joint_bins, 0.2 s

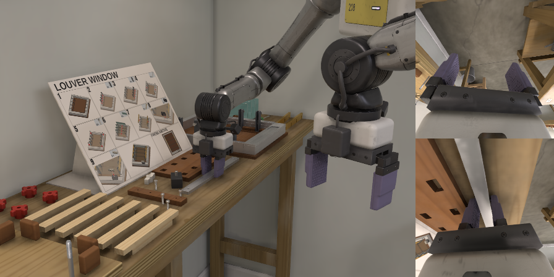R joints 24 36 -60 102 39 -85 -1, 393 -181 14, 0 0 -100, -82 57 0, 26. L joints 36 92 -70 136 65 -66 86, 267 403 198, 0 0 -100, -58 82 0, 94. Torso joints 587. Base. Camera 527 1003 453, -10 -95 -28, -99 10 0

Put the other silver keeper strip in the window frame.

128 128 128 128 128 128 128 44 128 128 128 128 128 128 128 255 128 128 128 128
